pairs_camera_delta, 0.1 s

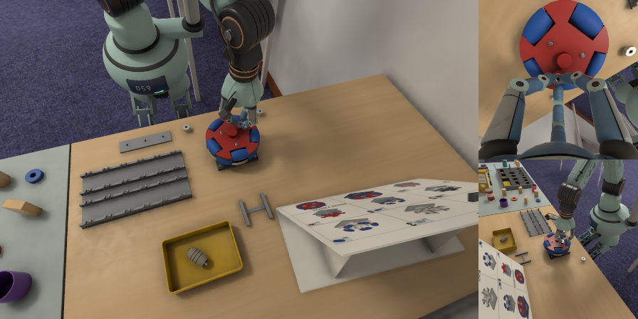R 4 -104 603, -3 50 87, -58 -71 39, 14, tips 0 -15 147, 13 7 146, -13 8 146. Base. Camera 572, 3 -50 -86

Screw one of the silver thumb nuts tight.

rotation rx=+0.0 ry=-0.5 rz=-0.9 grip=+1 thumb thumb_x=+0 thumb_y=-1 thumb_z=+0 index index_x=+0 index_y=+0 index_z=+0 middle middle_x=+0 middle_y=+0 middle_z=+1 | base forward=+0 left=+0 turn_left=+0.0
